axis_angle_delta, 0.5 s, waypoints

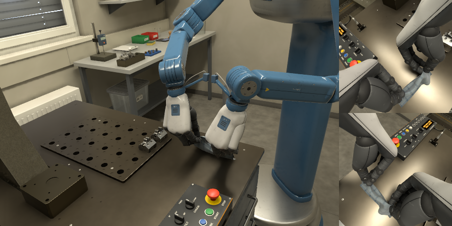R 541 241 67, -45 -32 -83, 44 73 -52, 0, tips 25 64 172, 34 81 177, 8 75 175, -15 61 79, -31 59 72. L 461 340 67, -37 -40 -84, -78 -35 52, 0, tips 22 -62 176, 37 -66 177, 9 -73 179, -14 -61 79, -31 -60 72. Camera 784 1075 612, -15 -88 -45, -98 21 -7

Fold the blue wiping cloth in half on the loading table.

right position: -0.3 -0.3 -1.2; rotation: 0.67 -0.74 0.00 0.6; thumb: 0.1 2.7 -1.3; index: -0.4 -1.9 -0.8; middle: -0.1 -1.3 -0.7; ring: 0.0 0.0 0.0; little: 0.1 0.0 0.0
left position: -0.3 -0.3 -1.1; rotation: 0.63 -0.78 -0.01 0.7; thumb: 0.4 -3.6 -1.8; index: -0.9 1.5 -0.7; middle: -0.2 2.1 -1.2; ring: 0.0 0.0 0.0; little: 0.1 0.0 0.0
